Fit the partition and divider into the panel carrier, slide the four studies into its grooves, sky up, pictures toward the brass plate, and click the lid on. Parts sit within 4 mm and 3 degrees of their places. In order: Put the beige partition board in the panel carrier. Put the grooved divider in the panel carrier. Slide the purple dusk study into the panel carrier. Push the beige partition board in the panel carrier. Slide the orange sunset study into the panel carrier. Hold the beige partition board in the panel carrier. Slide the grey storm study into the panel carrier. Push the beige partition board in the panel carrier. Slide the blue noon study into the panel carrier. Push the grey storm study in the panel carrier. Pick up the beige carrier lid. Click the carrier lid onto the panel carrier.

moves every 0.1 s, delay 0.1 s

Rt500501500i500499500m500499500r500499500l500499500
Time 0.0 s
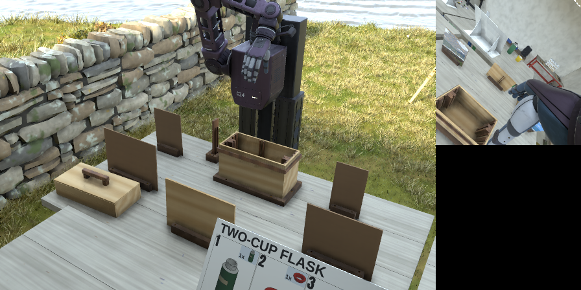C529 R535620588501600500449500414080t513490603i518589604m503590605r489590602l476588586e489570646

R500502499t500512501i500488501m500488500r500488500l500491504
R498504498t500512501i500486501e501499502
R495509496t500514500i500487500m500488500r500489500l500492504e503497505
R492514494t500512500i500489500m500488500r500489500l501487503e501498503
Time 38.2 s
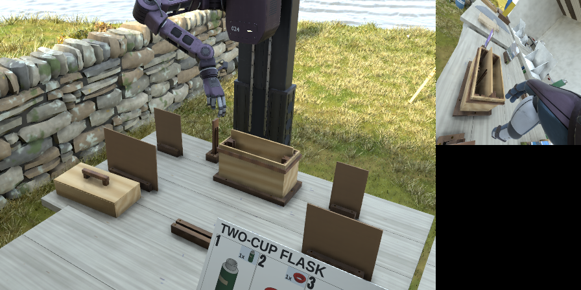C529 R501659604499600499540500408052t513507605i520571606m505572605r491534556l482532550e438583648

R500506511497487503500t500511500i500490500m500489500e492513512
R500506512498487503500t501508499i500496499m500496499l501500499e492511512
R501506512498487503500t500500499i500497500m500498500l501500500e492511512
R501506512498487503500t500507498i500495499m500496499e494511511
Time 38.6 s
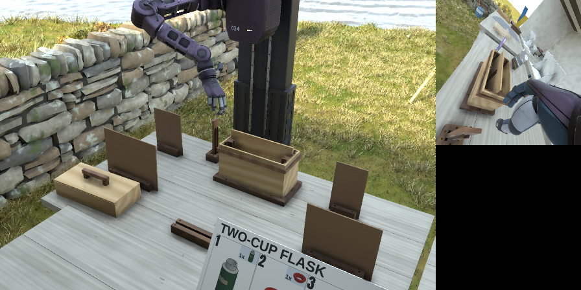C529 R501662609495600496555499417029t513519604i520560605m505561605r491534555l482532550e434588653

R501506512498487503500t502524492i499486496m499487496r500500498l500500498e494510511
R500506512498487503500t500501500i500499500m500499500r501500500l500501500e494508511
R500507512498487503500t499493503i500505502r500500501e494506510
R500507512498487503500t499488504i501507502r500500501l500500501e495507510
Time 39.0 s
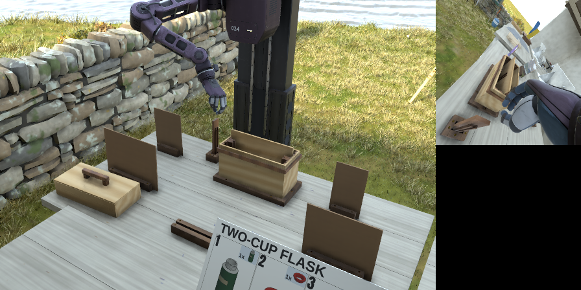C529 R501664614492599491570499429013t513528602i519554604m505555604r492534555l482533549e432592657

R500506512498487502500m500502501e495507511
R500505510498489502500e496504508
R501504508498491502500t500499500e498500503
R501503506499493502500e499498501
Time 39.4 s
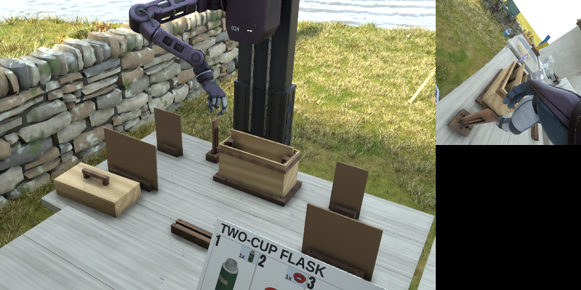C529 R500667619491599487581500442026t513520605i520559605m505559605r492534556l482533550e430594661

R501502503500496501500
hold
hold
hold
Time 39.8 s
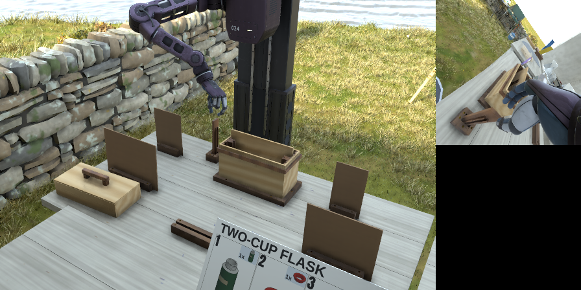C529 R500668620491599486584500446026t513520604i520559605m505559605r492534556l482533550e430594661

R501501500
R501503500
R501507500
R501511500
R501514500
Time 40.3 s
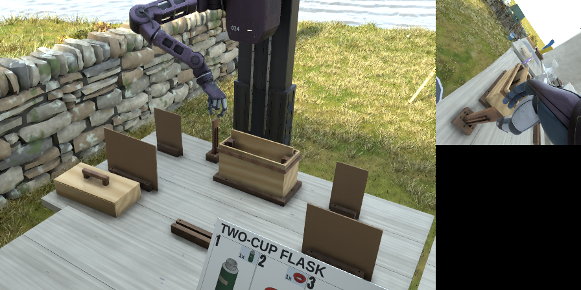C529 R500670620491599486584500446026t513520604i520559605m505559605r492534556l482533550e430595662

R502515500
R501515499
R501512500
R501508500
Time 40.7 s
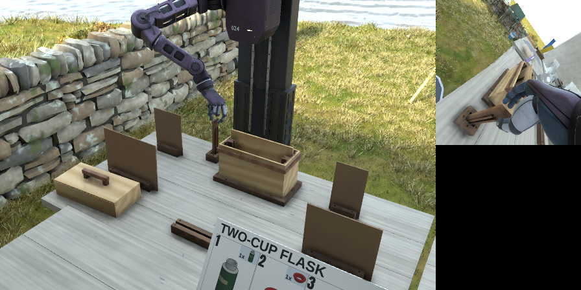C529 R500676620491599486584500446026t513520604i520559605m505559605r492534556l482533550e431600662

R502505500
hold
hold
hold
